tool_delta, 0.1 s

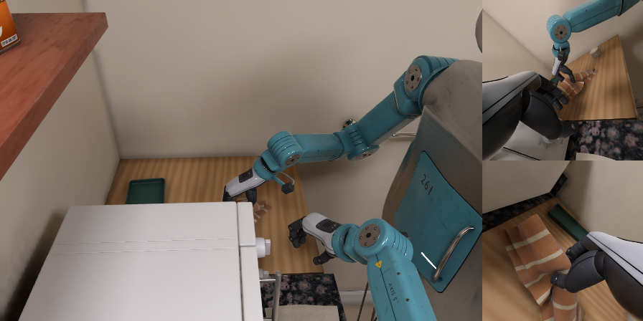R -3 733 744, -3 100 0, -100 -3 -4, 4, tips 15 35 124, 21 54 125, 4 55 125. L 142 636 537, -16 97 20, 59 26 -77, 35, tips 15 -21 124, 21 -72 125, 4 -71 125. Base. Camera 1704, 0 60 80, 100 0 0

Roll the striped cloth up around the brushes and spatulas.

R501499514502500499498t500501499i500500500m500498499 L500500500500500500501t500500500i500500500m500500500 B500500500
